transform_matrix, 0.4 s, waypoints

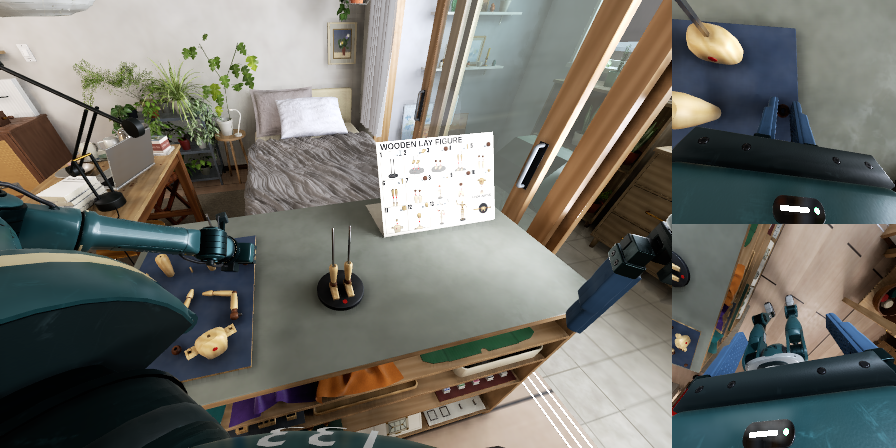R 326 -133 363, 0 0 -100, 0 -100 0, 110. L 414 539 27, 50 30 -81, 52 -86 0, 18. Base. Head 31 38. Camera 103 45 570, 67 41 -62, 52 -86 0
right matrix: 1.000 -0.001 0.000 0.326 -0.001 -1.000 0.002 -0.133 0.000 -0.002 -1.000 0.363; gripper: 0.110
left matrix: 0.697 0.515 0.499 0.414 0.420 -0.857 0.299 0.539 0.581 0.001 -0.814 0.027; gripper: 0.018
base: 0.000 0.000 0.000
head: 0.545 0.671

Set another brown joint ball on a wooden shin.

left matrix: 0.698 0.515 0.498 0.427 0.419 -0.857 0.298 0.450 0.581 0.001 -0.814 0.152; gripper: 0.012
